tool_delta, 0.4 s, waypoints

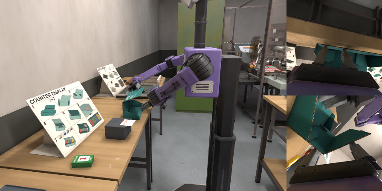R -92 361 1407, -11 18 -98, 77 -61 -20, 94. L -16 473 1363, -84 53 10, -12 0 -99, 46. Base. Camera 1374, -1 27 96, 100 3 0

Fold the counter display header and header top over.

R510492500502502487489 L508503508499503500500 B500500500
